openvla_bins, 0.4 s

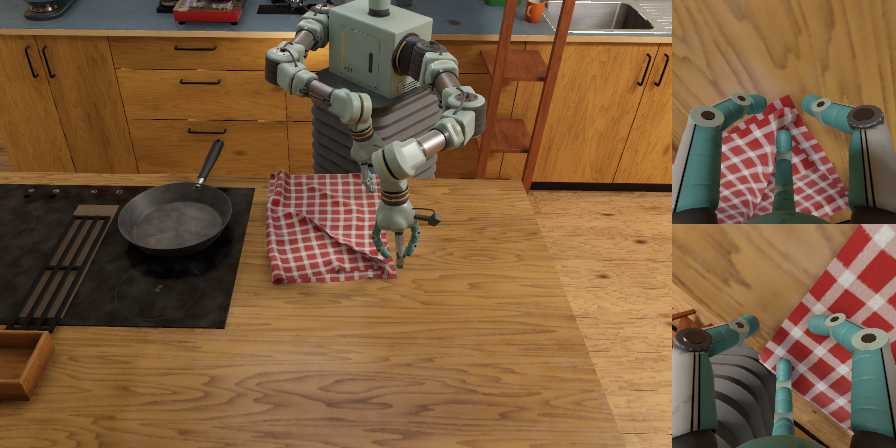R 116 -124 1714, 28 74 61, -95 28 10, 55, tips 0 -36 147, 31 18 147, -31 18 147. L 142 72 1395, 10 84 54, 5 54 -84, 40, tips 0 28 147, 24 -14 147, -24 -14 146. Camera 980, 1 -79 -62

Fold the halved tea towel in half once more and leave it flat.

128 128 128 128 128 128 107 128 128 128 128 128 128 128 128 128 88 126 136 120 129 141 53 128 123 128 124 131 128 132 130 128
